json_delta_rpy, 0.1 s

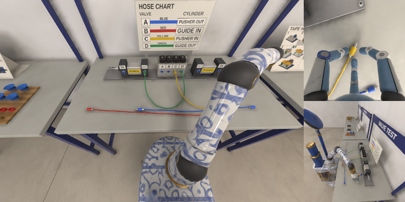R 512 -420 37, 28 -21 -94, -71 -70 -6, 30, tips 0 -24 146, 20 11 146, -20 11 146. Base. Head 0 53. Camera 15 151 505, 61 0 -79, 0 -100 0

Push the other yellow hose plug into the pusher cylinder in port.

{"arm": {"position": {"x": 0.0, "y": -0.1, "z": -6.0}, "grip": 0.04, "thumb": {"thumb_x": 0.0, "thumb_y": -2.0, "thumb_z": 1.3}, "index": {"index_x": 3.4, "index_y": 2.1, "index_z": 1.7}, "middle": {"middle_x": -3.4, "middle_y": 1.6, "middle_z": 1.7}}}
